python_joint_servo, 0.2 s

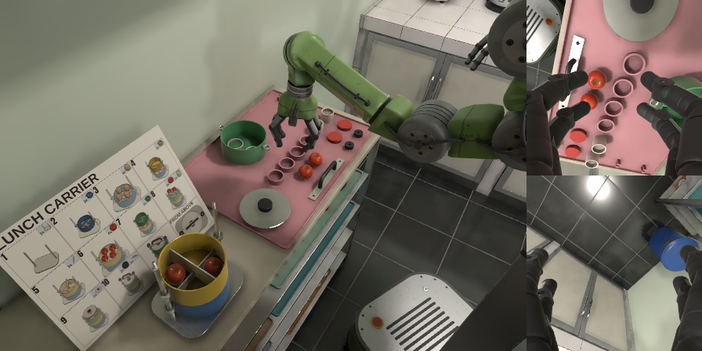R joints 32 -25 80 56 123 144 27, 409 -398 201, 0 0 -100, 42 91 0, 126, tips 18 -74 147, 18 74 147, -18 74 147, -18 -74 147. L joints 19 -22 72 58 127 137 -28, 454 334 177, 1 3 -100, 72 70 3, 51, tips 19 33 147, 18 -34 146, -18 -34 146, -18 34 146. Torso joints 834. Base. Camera -171 815 859, 59 -37 -72, -53 -85 0
right.servo_j([0.551, -0.441, 1.388, 0.985, 2.154, 2.507, 0.468])
right.gripper.move(0.126)
right.move_thumb(0.018, -0.074, 0.147)
right.move_index(0.018, 0.074, 0.147)
right.move_middle(-0.018, 0.074, 0.147)
right.move_ring(-0.018, -0.074, 0.147)
left.servo_j([0.339, -0.376, 1.257, 1.018, 2.213, 2.397, -0.484])
left.gripper.move(0.051)
left.move_thumb(0.019, 0.033, 0.147)
left.move_index(0.018, -0.034, 0.146)
left.move_middle(-0.018, -0.034, 0.146)
left.move_ring(-0.018, 0.034, 0.146)
torso.move(0.834)
base.move(0.000, 0.000, 0.000)

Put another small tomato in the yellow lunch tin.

left.servo_j([0.221, -0.324, 1.101, 1.080, 2.269, 2.309, -0.201])
left.gripper.move(0.052)
left.move_ring(-0.018, 0.033, 0.146)
